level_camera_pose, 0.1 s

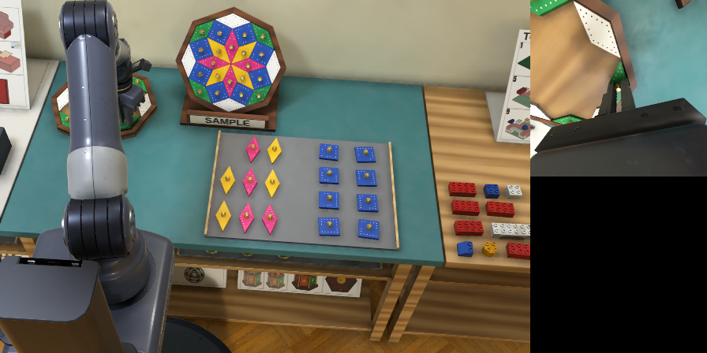R -322 1255 1157, 0 100 -1, 89 0 -46, 11. Base. Camera 1296, 3 79 61, 100 -4 0
R420814539500600499589500454011 B500500500

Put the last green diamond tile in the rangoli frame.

R420815539500600499589500454000
